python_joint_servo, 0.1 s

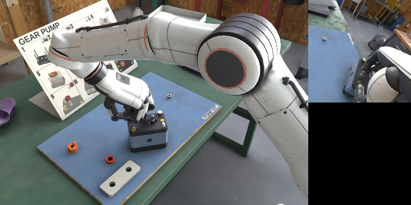R joints -1 40 72 -63 120 103, 628 -90 99, 0 0 -100, -77 -64 0, 2, tips 21 50 154, 27 82 156, 9 64 89, -14 61 79, -31 59 72. Torso joints 505. Base. Camera 199 396 708, 44 -62 -64, -82 -58 0
arm.servo_j([-0.016, 0.706, 1.252, -1.107, 2.099, 1.801])
arm.gripper.move(0.002)
arm.move_thumb(0.021, 0.050, 0.154)
arm.move_index(0.027, 0.082, 0.156)
arm.move_middle(0.009, 0.064, 0.089)
arm.move_ring(-0.014, 0.061, 0.079)
arm.move_little(-0.031, 0.059, 0.072)
torso.move(0.505)
base.move(0.000, 0.000, 0.000)

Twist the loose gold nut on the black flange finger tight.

arm.servo_j([-0.015, 0.709, 1.251, -1.106, 2.098, 1.800])
arm.gripper.move(0.006)
arm.move_thumb(0.022, 0.047, 0.154)
arm.move_index(0.027, 0.085, 0.156)
arm.move_ring(-0.014, 0.062, 0.079)
arm.move_little(-0.030, 0.059, 0.073)
